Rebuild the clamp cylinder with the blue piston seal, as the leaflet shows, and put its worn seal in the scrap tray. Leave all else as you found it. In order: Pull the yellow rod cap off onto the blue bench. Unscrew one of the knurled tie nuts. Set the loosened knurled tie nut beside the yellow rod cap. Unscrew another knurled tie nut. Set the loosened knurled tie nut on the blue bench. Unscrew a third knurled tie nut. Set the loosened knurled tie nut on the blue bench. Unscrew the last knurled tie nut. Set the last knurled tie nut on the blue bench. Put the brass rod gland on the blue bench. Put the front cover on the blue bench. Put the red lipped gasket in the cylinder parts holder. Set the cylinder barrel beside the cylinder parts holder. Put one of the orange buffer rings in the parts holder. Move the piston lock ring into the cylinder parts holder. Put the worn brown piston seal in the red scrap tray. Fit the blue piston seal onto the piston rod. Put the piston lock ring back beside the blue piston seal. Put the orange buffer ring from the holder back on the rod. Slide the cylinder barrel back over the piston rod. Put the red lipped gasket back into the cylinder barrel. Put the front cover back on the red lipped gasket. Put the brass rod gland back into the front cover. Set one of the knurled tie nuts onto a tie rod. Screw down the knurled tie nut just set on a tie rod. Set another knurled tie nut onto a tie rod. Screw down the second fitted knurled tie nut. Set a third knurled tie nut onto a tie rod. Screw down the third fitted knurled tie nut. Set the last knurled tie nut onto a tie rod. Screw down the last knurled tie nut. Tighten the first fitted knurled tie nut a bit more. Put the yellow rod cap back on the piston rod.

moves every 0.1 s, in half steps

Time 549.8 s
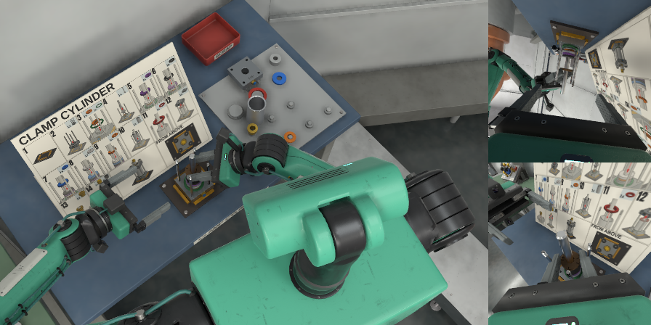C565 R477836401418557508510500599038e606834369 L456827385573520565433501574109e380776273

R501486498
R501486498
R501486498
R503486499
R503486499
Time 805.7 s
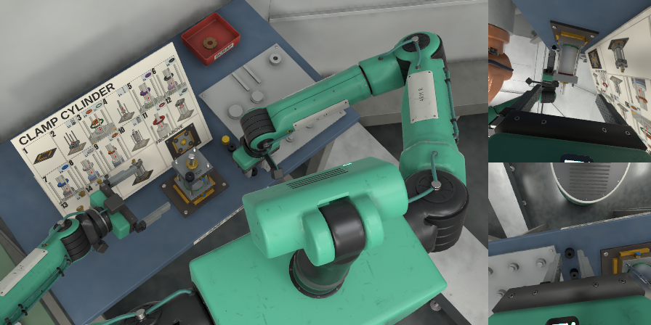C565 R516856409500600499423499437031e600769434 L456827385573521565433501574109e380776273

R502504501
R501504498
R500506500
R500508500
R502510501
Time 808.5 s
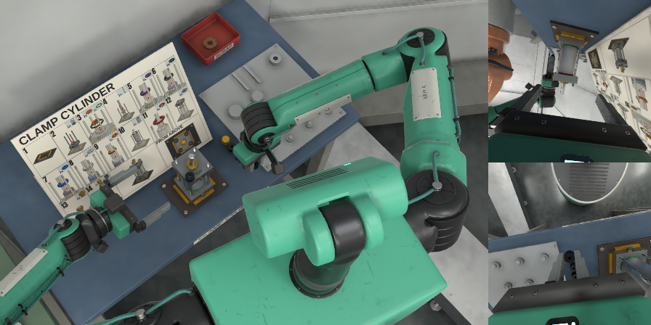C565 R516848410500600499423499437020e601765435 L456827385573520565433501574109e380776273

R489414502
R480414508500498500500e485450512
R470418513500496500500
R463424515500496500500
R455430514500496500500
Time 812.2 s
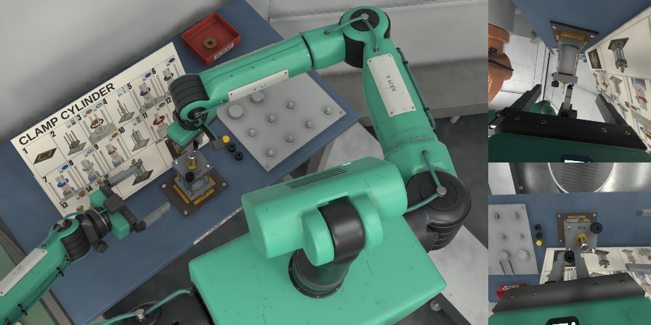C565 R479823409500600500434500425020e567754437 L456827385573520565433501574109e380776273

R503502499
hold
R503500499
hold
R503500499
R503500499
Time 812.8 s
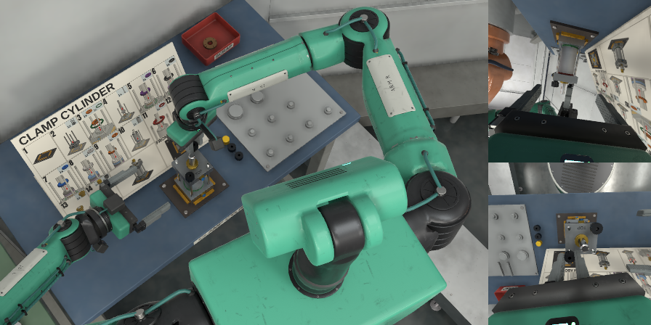C565 R479824409501600499434500425020e567754437 L456827385573520565433501574109e380776273

R503502499
hold
R503502499
hold
hold
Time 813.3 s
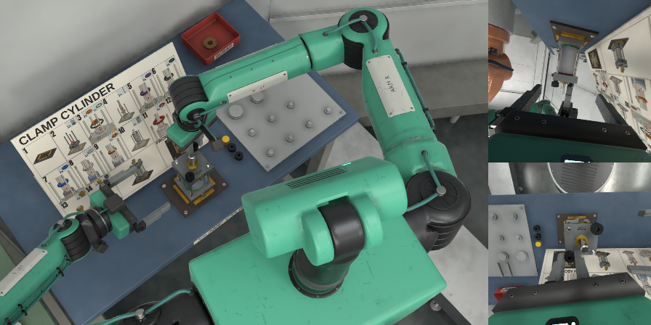C565 R479825409501600499434500425020e567755437 L456827385573520565433501574109e380776273

hold
R502500501
hold
R504500501
R504500499
R503502499
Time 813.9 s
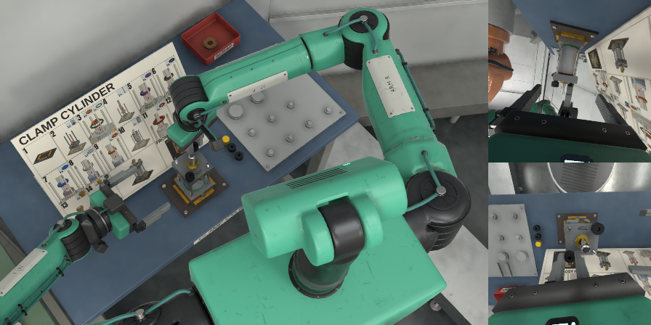C565 R479825409501600499434500425020e567755437 L456827385573520565433501574109e380776273

R503502499
R503502499
hold
R502500501
R502500501
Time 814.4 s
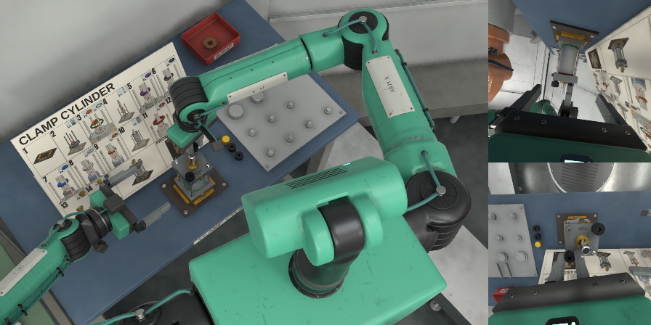C565 R479826409501600499434500425020e567755437 L456827385573520565433501574109e380776273

R502502501
hold
R503498499
hold
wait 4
R502500501
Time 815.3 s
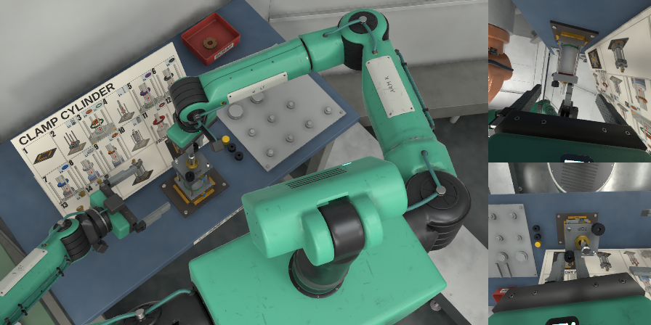C565 R479826409501600499434500425020e567755437 L456827385573520565433501574109e380776273

R500500500501506503500
R500500500502532501500
R501500498500560500500
R501500498500588500500
R501500498500606500500
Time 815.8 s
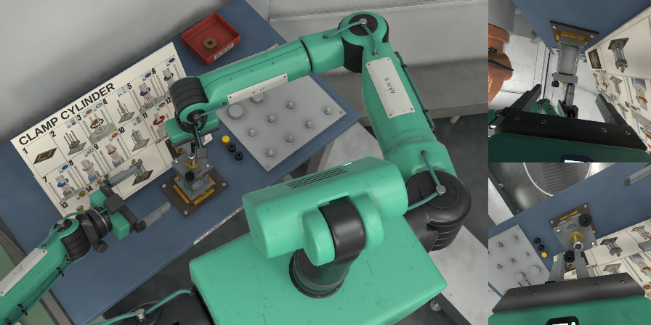C565 R479826409500600499406500466020e567757437 L456827385573521565433501574109e380776273

R501500498500614500500
R501502498499616502500
R501502498499616502500
R500502500500616500500
R500500500500612500500
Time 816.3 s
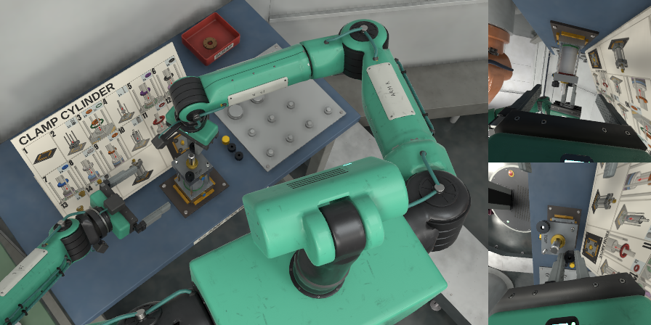C565 R479826410500600499423500564020e568762436 L456827385573521565433501574109e380776273

R503500499500602500514
R503500499500564500507
hold
hold
R503500497501494503500
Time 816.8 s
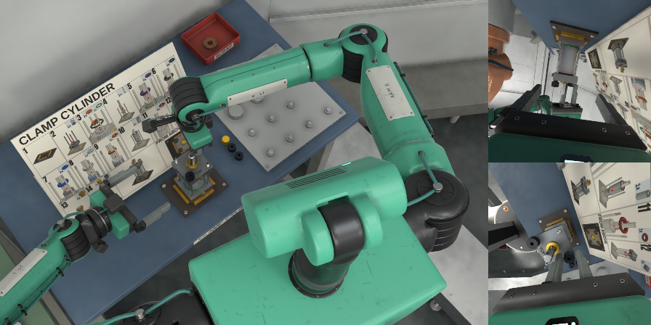C565 R479826410500600500452500588027e568765435 L456827385573520565433501574109e380776273

R503500497501470503500
R503500499500438500500
R503498499500412500500
R503498499500394500500
R503496499500386500500
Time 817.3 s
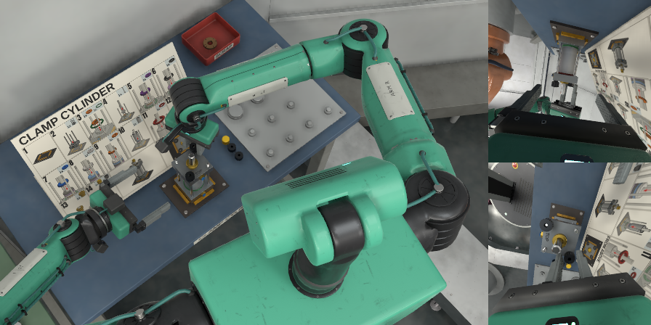C565 R479827409499600499407500536027e568762436 L456827385573520565433501574109e380776273

R503496499500386500500
R504498499500386500500
R504498499500386500500
R503500499500390500500
R503500499500400500500
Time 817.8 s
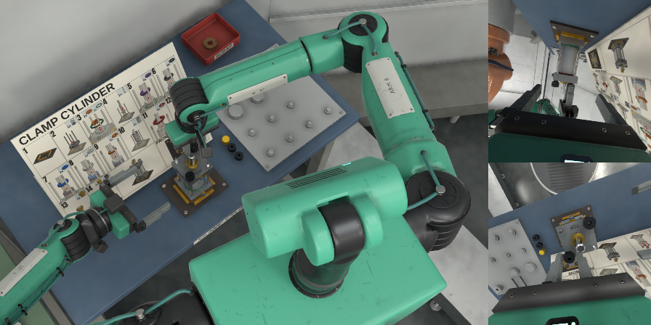C565 R479827409500600499421500439027e567757437 L456827385573520565433501574109e380776273

R502498501500438500500
R503498499500476500500
hold
R503498499499500502487
hold
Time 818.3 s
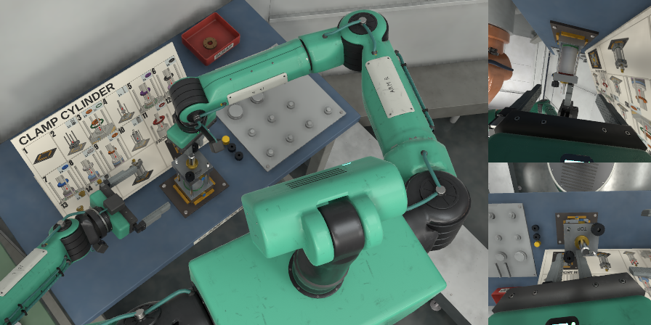C565 R479827409500600499434499425020e567756437 L456827385573520565433501574109e380776273

hold
hold
R503500499500506500500
R503498499500532500492
R501498498500562500500
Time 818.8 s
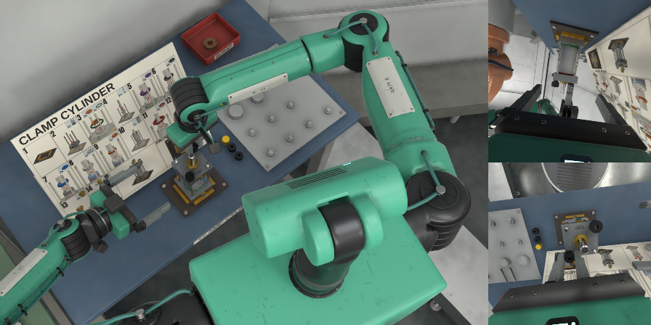C565 R479827409500600499423499436020e567756437 L456827385573520565433501574109e380776273

R501498498500588500500
R501498498500606500500
R503500499500614500500
R503500499500614500500
R503500497500614500500e501514498
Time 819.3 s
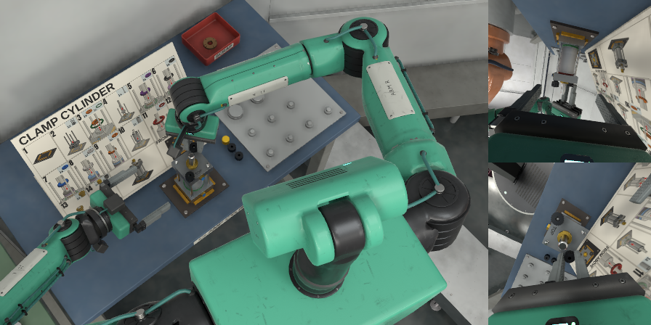C565 R479827410499600500404500528020e568761436 L456827385573521565433501574109e380776273

R503500497500614500500
R501500498500612500500
R501500498500600500515
R501500498499562502507
R501500498499524502500
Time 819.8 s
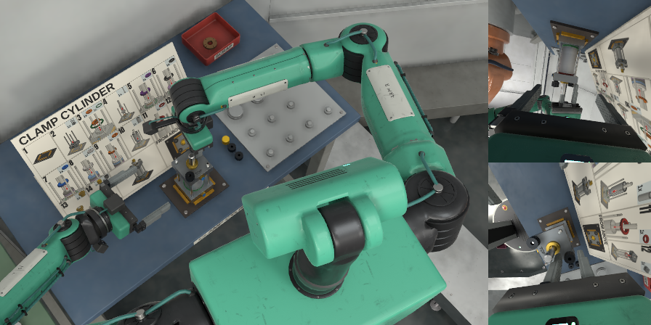C565 R479827410499600500452499588027e568764435 L456827385573520565433501574109e380776273

hold
R504498499500494500500
R504498499500468500500
R503498499500438500500
R503498499500412500500
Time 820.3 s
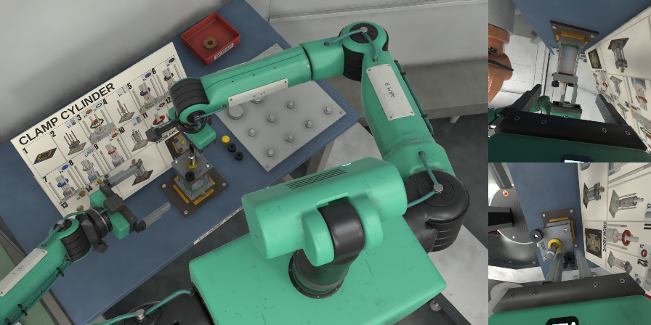C565 R479827409499600500428500570027e568763436 L456827385573520565433501574109e380776273

R503498499500394500500
R503498499500388500500
R503498499500386500500
R503498499500384500500
R502498501500384500500
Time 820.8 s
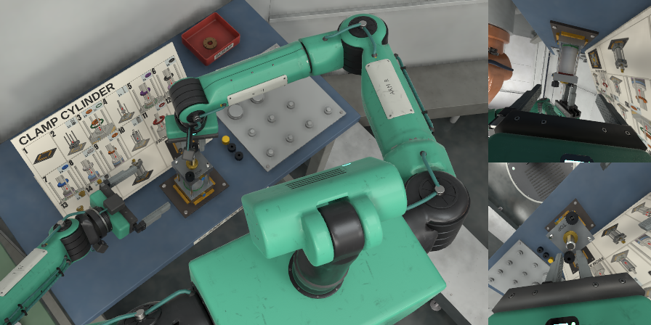C565 R479827409500600499403500474027e567759436 L456827385573520565433501574109e380776273

R502498501500390500500
R503498499500400500500
R503498499500438500500
R503498499500476500500
hold
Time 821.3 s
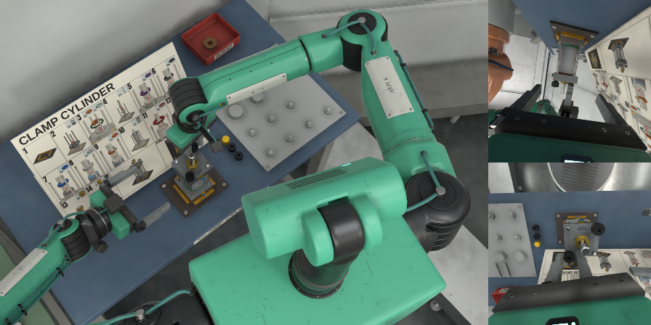C565 R479827409501600499434500425027e566756437 L456827385573520565433501574109e380776273

R503498499499500502487
hold
R504500499500502500500
hold
R503498497500506500500
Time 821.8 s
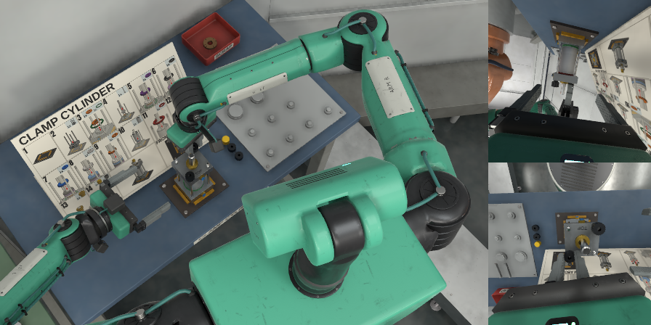C565 R479827410500600499433499426020e567756437 L456827385573520565433501574109e380776273

R503498499500530500492
R503498499500560500500
R501498498500590500500
R501500496500606500500
R501500496500612500500
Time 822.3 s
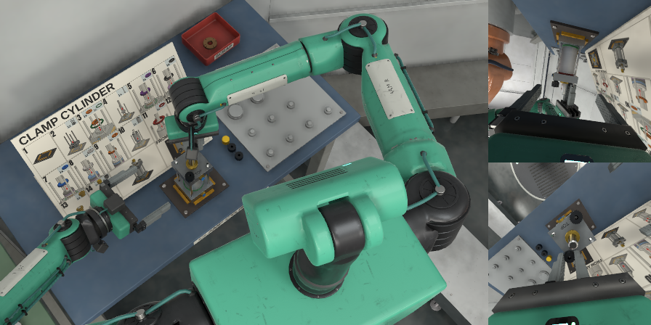C565 R479827410500600499401500486020e567759436 L456827385573521565433501574109e380776273

R503500497500614500500
R503500497499616502500
R501500496499614502500
R501500496500610500500
R501500496500600500500
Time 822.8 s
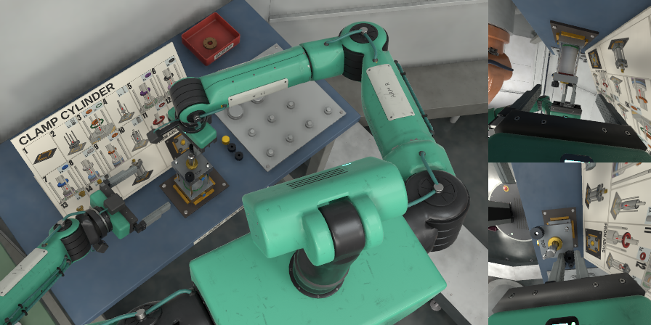C565 R479827410500600500437500578019e568764436 L456827385573521565433501574109e380776273

R501500498500562500500
R501500498499522502500
R501500498499504502500
hold
hold
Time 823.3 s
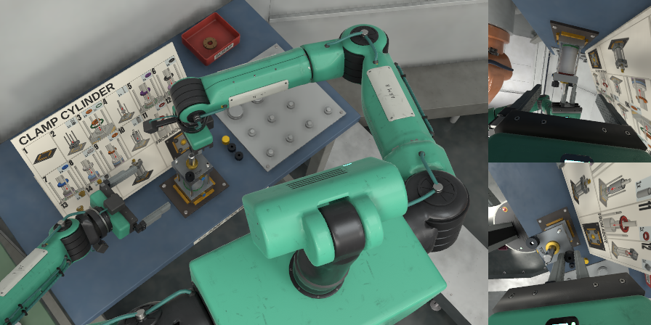C565 R479827410499600500453500588019e568765435 L456827385573521565433501574109e380776273

R499500497500498500514
R499500497500498500508
hold
hold
R505498497499494502500
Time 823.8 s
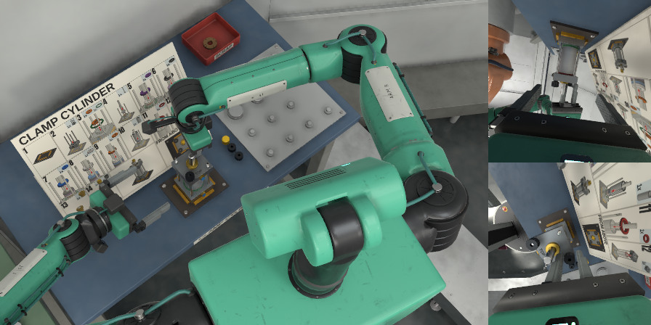C565 R478827410499600500452500588027e568765435 L456827385573520565433501574109e380776273

R505498497499468502500
R504498499500438500500
R502498501500412500500
R502498501500396500500
R503496499500386500500e494472504
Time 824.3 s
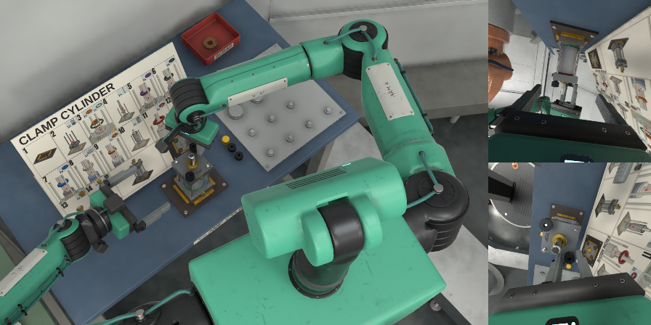C565 R479827409499600499407500536027e568762436 L456827385573520565433501574109e380776273

R503496499500384500500
R503498499500386500500
R503498499500386500500
R503498499500390500500
R503498499499400502500
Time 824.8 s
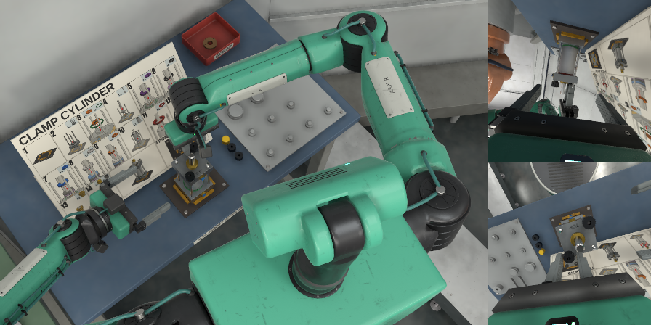C565 R479827409500600499421500439027e567756437 L456827385573520565433501574109e380776273

R503500499499438502500
R503498499500476500500
hold
R503498499500500500490
hold
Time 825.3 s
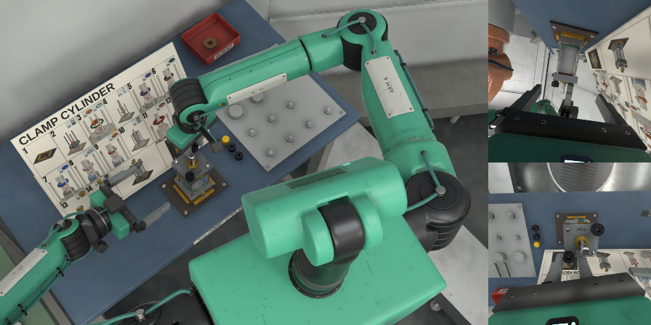C565 R479827409500600499434499425020e567756437 L456827385573520565433501574109e380776273

hold
R503498499
R501498498500506500500
R501498498500532500496
R501498496500562500500
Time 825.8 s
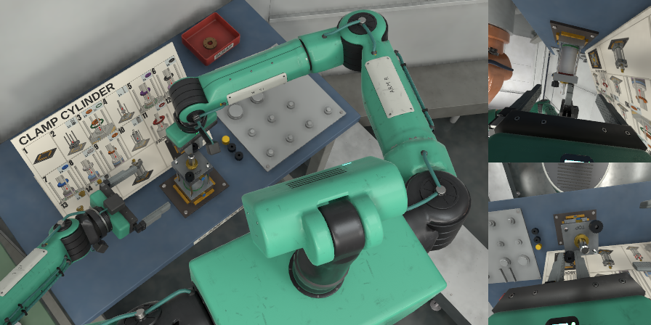C565 R479827409500600499423500436020e567756437 L456827385573520565433501574109e380776273

R503498497500590500500
R503498499500606500500
R503498499499614502500
R503498499500616500500
R503498499500614500500
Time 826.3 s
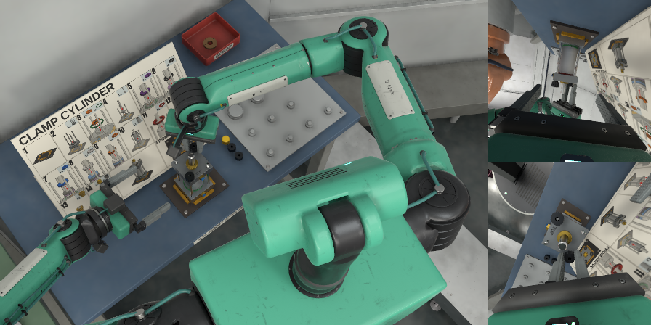C565 R479827410500600499404500528020e568760436 L456827385573521565433501574109e380776273

R501498496500612500500
R501498498500610500500
R501496498500600500515
R501496498499564502507
R501496498499524502500
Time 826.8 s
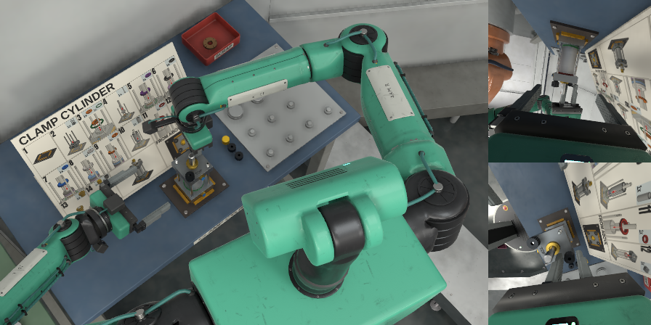C565 R478827410499600500452500588027e568765435 L456827385573520565433501574109e380776273

hold
R504500499500494500500
R504500499500468500500
R504498501500438500500
R502498501500412500500
